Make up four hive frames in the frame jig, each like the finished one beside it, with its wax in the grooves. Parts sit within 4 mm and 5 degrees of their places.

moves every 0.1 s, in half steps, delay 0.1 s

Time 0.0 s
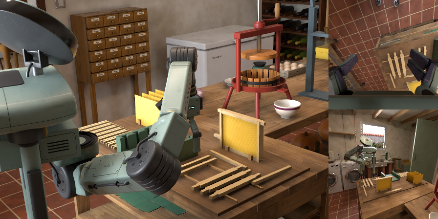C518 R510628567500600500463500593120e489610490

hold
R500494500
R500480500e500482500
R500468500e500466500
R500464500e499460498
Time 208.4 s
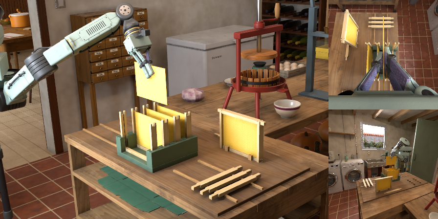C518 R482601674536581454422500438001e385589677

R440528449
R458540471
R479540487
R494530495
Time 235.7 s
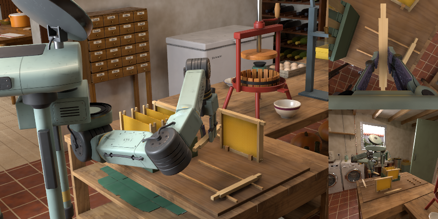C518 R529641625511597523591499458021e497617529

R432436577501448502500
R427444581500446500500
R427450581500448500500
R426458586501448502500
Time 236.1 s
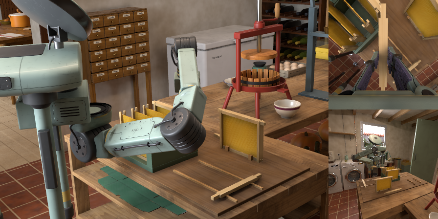C518 R512626644500597525600499501021e510607548

R426466592501446502500
R432478598501448502500
R440492604502448501500
R450510601502452501500
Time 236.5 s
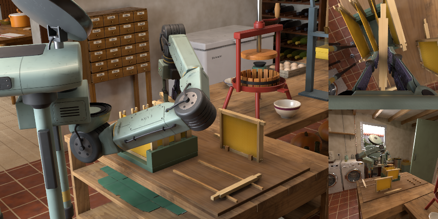C518 R499621662491597523594500535021e517602565

R458526595502456499500
R470540572502468499500
R482544545502482499500
R492540521502490501500
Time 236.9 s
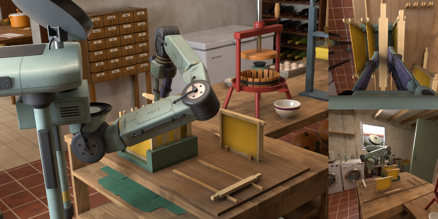C518 R491628681484597520579500561021e523604589

R498532507
R502520499500500500500
R502508499
hold
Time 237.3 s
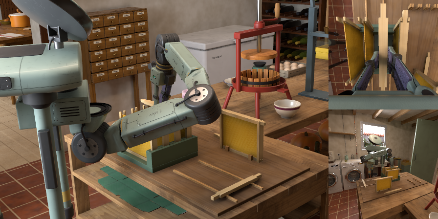C518 R491633682484597520578500562021e524606589

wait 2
R501502498
R501506498
R501508498
R499510498
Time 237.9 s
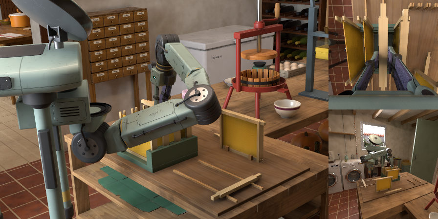C518 R491634682484597520578500562021e524607588

R499510498
R500510500
R500508500
R500510500
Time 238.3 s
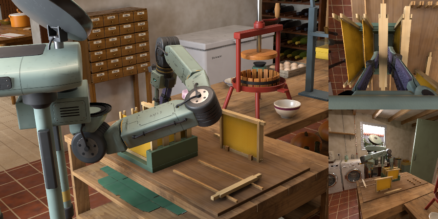C518 R491636681484597520578500562021e525607588

R501510498
R501508498
R500506500
R498504501
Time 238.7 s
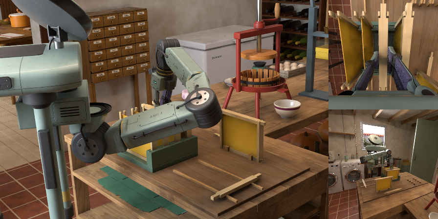C518 R491638681484597520578500562021e525609587

hold
R500504500
hold
hold
R500500500
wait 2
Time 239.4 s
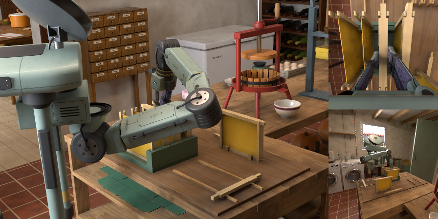C518 R491638681484597520578500562021e525609587

hold
R500500500500500500514
R500500500500500500512
hold
hold
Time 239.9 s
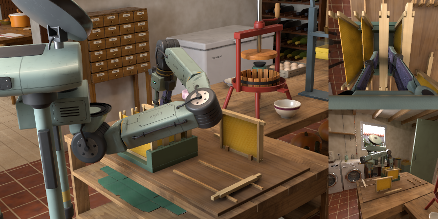C518 R491638681484597520578500562032e525609587

hold
hold
R500496500
R500486500
R503474503
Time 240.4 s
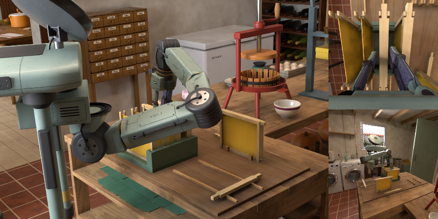C518 R491638681484597520578500562033e525608587

R513464509
R534464521
R562476538
R587492551
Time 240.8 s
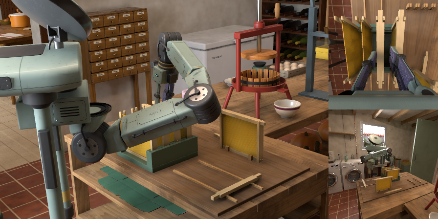C518 R496630684484597520578500562033e524605592

R601508557
R607520555
R610528552
R609534548501502498500
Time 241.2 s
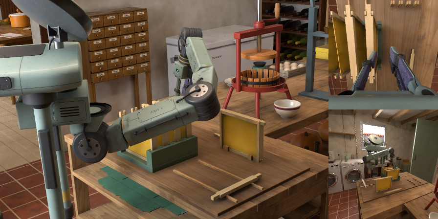C518 R517632696483597519578501562033e525608602

R612538543
R612542539
R612544532
R610548525
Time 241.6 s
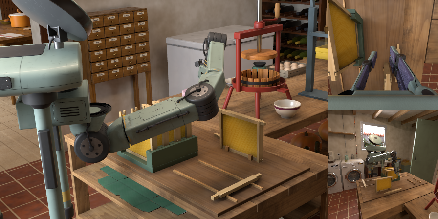C518 R541640704483597520578501562033e525612613

R602556513
R585560497
R561562475
R538566461
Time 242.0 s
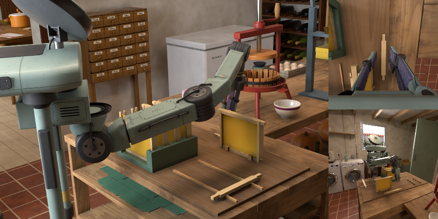C518 R559650706483597520578501562033e524616620

R519574461
R504572472
R499554484
R500532494
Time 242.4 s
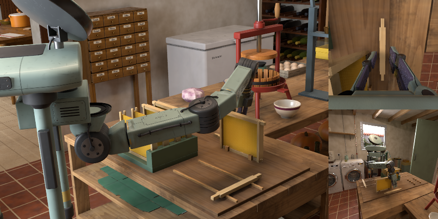C518 R564665699484597520579500562033e527624611

R500514500
hold
hold
hold
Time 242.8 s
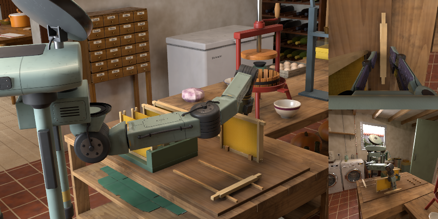C518 R564669698484597520579500562033e528626610

R500510500
R498522501
R499534502
R499538502
R499532502
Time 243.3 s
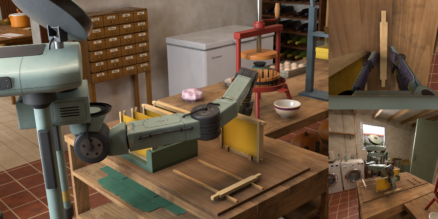C518 R564675698484597520579500562033e528629609

R500520500
R500512500
hold
hold
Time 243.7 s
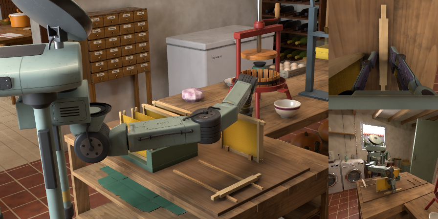C518 R564679698484597520579500562033e528631609

R500500500501500502467
hold
R500502500500500500500
hold
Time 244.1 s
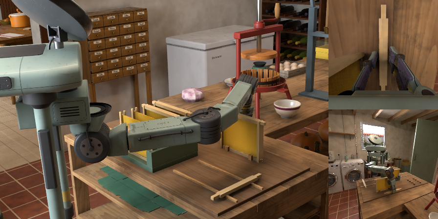C518 R564679699483596520579500562023e528631609

hold
hold
hold
hold
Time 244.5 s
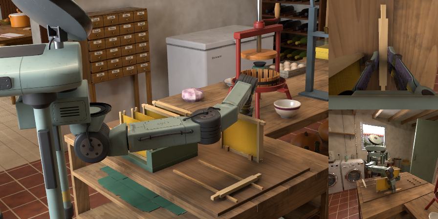C518 R564679699484597520579500562021e528631609

R501486502
R501470504
R504446511
R506430519
R506410534
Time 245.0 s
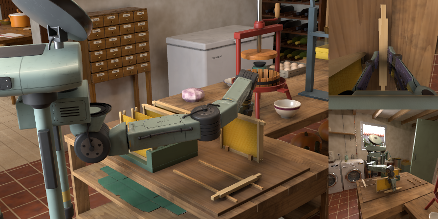C518 R565670700484596521579500562021e527625613

R500400542
R483400534
R465412517
R444418494
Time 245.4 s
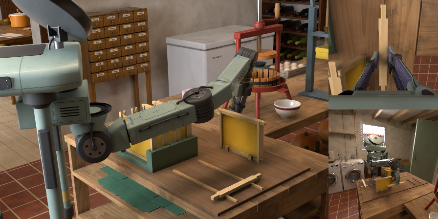C518 R563650707484597520579500562021e523614623

R425422475
R412430460
R404438454
R401450451
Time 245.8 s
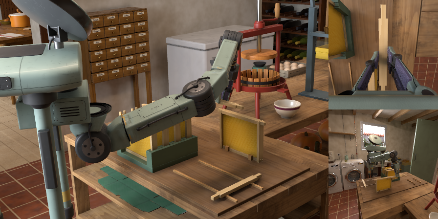C518 R549635703485597521579499562021e524609613

R401458449
R398460446
R395462444
R393466445
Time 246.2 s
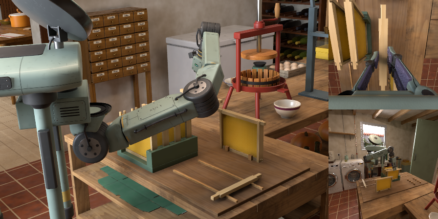C518 R527625692485597521579499562021e524604598

R391472446e495490458
R390480448
R389492452
R391508460
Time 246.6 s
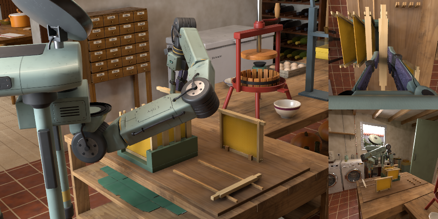C518 R504619681485597521579499562021e522601588

R400526468
R424544477
R450552486
R474546491
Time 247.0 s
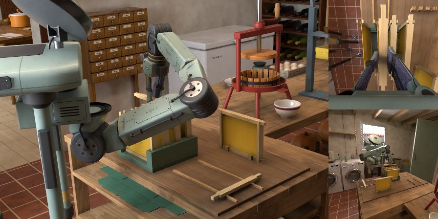C518 R483624674485597520579499562021e521600583

R491532497
R498518499
R500508500
R500502500
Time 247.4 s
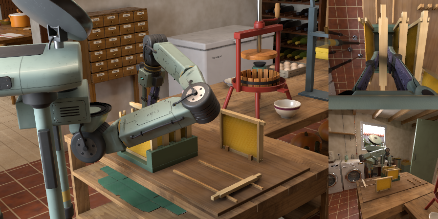C518 R480632673484597520579500562021e522603582

hold
hold
R500502500
R502504499500498500500
R502508499
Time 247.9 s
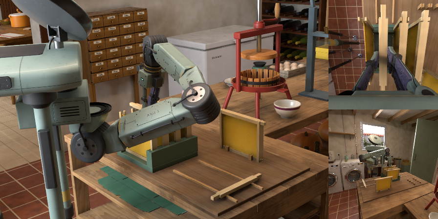C518 R480632673484597520579500562021e523603582

R502510499
R499510498
R499508498
R502510499
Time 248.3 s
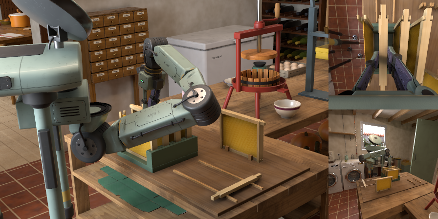C518 R480634673484597520578500562021e523605581

R502510499
R500510500
R500506500
R500504500
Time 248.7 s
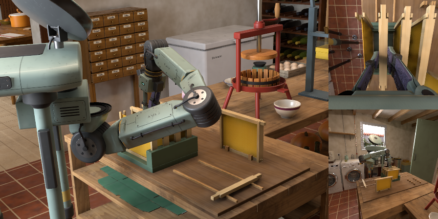C518 R480636673484597520578500562021e523606581

R500504500
R500504500
hold
hold
R499502498500500500515
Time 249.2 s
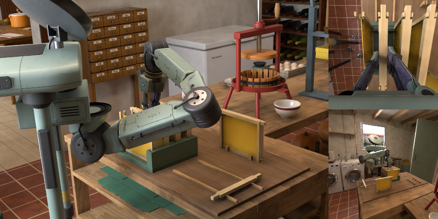C518 R480637673484597520578500562021e523606581

R499502498500500500512
hold
hold
hold
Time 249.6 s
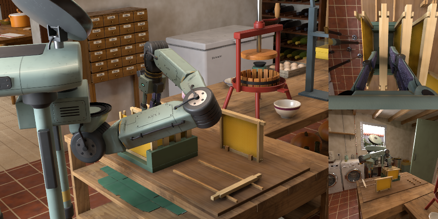C518 R480637673484597520578500562033e523606581

hold
R500492500
R501480502
R505470496500502500500
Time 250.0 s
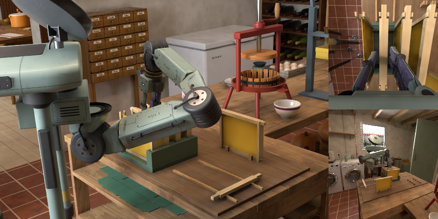C518 R480635673484596520578500562033e523605581

R512464490500506500500
R529468472500514500500
R552478451500526500500
R571494432500536500500
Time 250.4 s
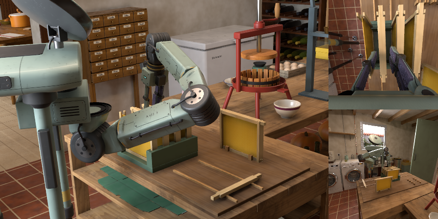C518 R485629668485596522583500556033e522603578

R580508421500544500500
R582516418500546500500
R585520415498550501500
R585524415498550501500
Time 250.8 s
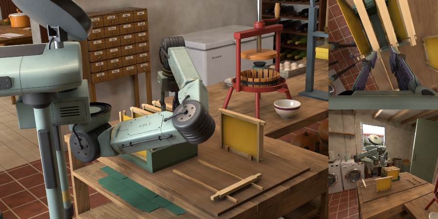C518 R504631649494596526598500521033e513609551

R580528415498550499500
R578532413498552499500
R574536413499552498500
R575540412499554498500
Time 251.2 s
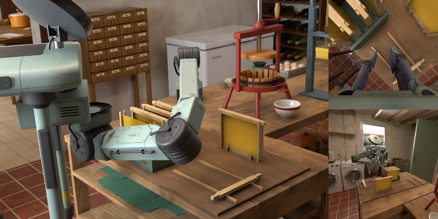C518 R519637632502596526599501488033e504614537

R579542415498552501500
R584548418498554501500
R579552423499552498500
R576558428499550498500
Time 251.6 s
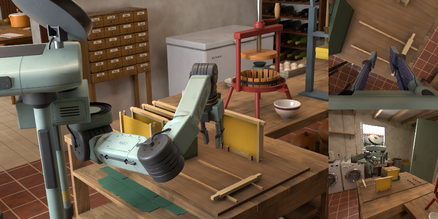C518 R538648612513596523584501446033e490621523

R574564433498546499500
R563568447498540499500
R545566463499528498500
R523554480499516498500
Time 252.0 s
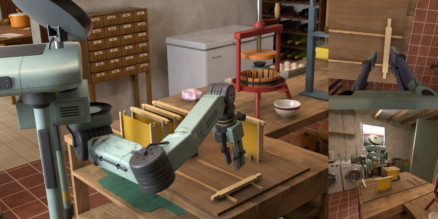C518 R551662600519597518566501425033e486626520

R508540491
R500524500
R499512502
hold
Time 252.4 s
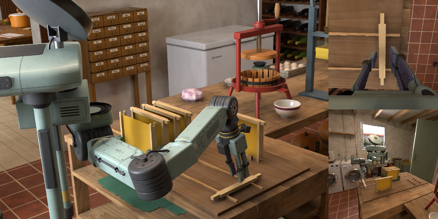C518 R552668599520597517563500423033e486629519

hold
R500500500
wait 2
R499510502e502512501
R497522503
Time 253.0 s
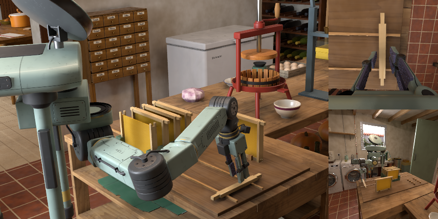C518 R552669599520597517564500423033e486629519

R497534503
R498538501
R500532500
R498520501
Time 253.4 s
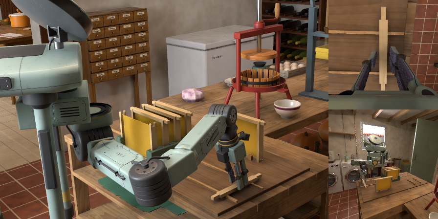C518 R551677599520597517564500423033e485634519

R498510501
R500504500
hold
R500500500500500500467
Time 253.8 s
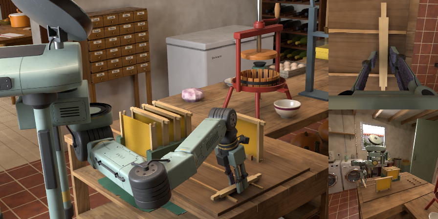C518 R551678599520597517564500423033e485634518

hold
hold
hold
hold
